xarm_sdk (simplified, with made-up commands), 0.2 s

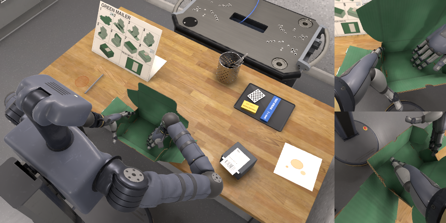R 417 -110 789, 12 -39 -91, -24 88 -41, 26, tips 56 104 74, 26 141 101, 5 149 107, -17 145 97, -40 123 85. L 363 96 800, 4 -56 -83, -98 -19 8, 96, tips 14 37 106, 28 -143 96, 5 -146 105, -13 -131 105, -31 -125 83. Base. Camera -102 -491 2063, 45 32 -83, 59 -81 0
right.set_servo_cartesian([416.7, -110.3, 788.9, -155.7, 0.9, -164.3])
right.set_gripper_position(230)
right.move_thumb(55.9, 103.7, 74.2)
right.move_index(26.2, 140.7, 100.6)
right.move_middle(5.0, 148.7, 106.9)
right.move_ring(-17.4, 145.1, 97.3)
right.move_little(-39.7, 122.6, 84.9)
left.set_servo_cartesian([363.2, 95.6, 800.1, 174.6, -33.6, -76.3])
left.set_gripper_position(850)
left.move_thumb(14.3, 36.6, 106.2)
left.move_index(27.8, -143.2, 96.3)
left.move_middle(4.9, -146.4, 105.2)
left.move_ring(-12.6, -130.6, 104.6)
left.move_little(-30.7, -124.9, 83.4)
base.move(0.0, 0.0, 0.0)

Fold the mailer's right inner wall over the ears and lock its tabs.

right.set_servo_cartesian([416.9, -112.1, 787.0, -154.1, 0.6, -164.3])
right.set_gripper_position(226)
right.move_index(26.4, 143.2, 97.1)
right.move_middle(4.1, 147.7, 107.4)
right.move_ring(-18.2, 144.6, 97.7)
right.move_little(-39.9, 123.1, 85.1)
left.set_servo_cartesian([362.7, 95.0, 799.4, 174.1, -33.8, -75.8])
left.move_thumb(14.9, 36.4, 106.3)
left.move_index(20.6, -145.5, 93.4)
left.move_middle(11.8, -138.1, 111.5)
left.move_ring(-12.4, -130.9, 104.8)
left.move_little(-31.3, -125.5, 83.7)
